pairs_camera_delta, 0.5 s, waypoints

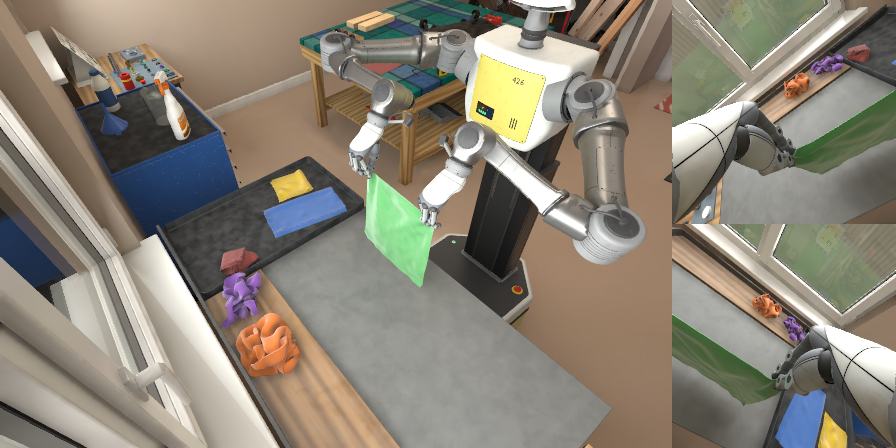R 96 -155 1179, 13 66 74, -79 52 -32, 0, tips 17 44 136, 26 53 135, 6 51 135, -11 52 131. L 251 -14 1028, 13 66 74, 79 -52 32, 0, tips 17 -43 135, 26 -54 136, 7 -54 136, -11 -51 132. Base. Camera 1061, -7 -69 -72

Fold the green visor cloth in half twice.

R: position x=+37 y=+2 z=+43 rotation rx=+5.1 ry=+4.8 rz=-5.2 thumb thumb_x=+3 thumb_y=+25 thumb_z=-10 index index_x=-4 index_y=-12 index_z=-5 middle middle_x=+0 middle_y=-6 middle_z=-3 | L: position x=+40 y=+1 z=+40 rotation rx=+5.2 ry=+5.0 rz=-5.3 thumb thumb_x=+2 thumb_y=-23 thumb_z=-9 index index_x=-5 index_y=+14 index_z=-6 middle middle_x=-1 middle_y=+6 middle_z=-4 | base forward=+0 left=+0 turn_left=+0.0
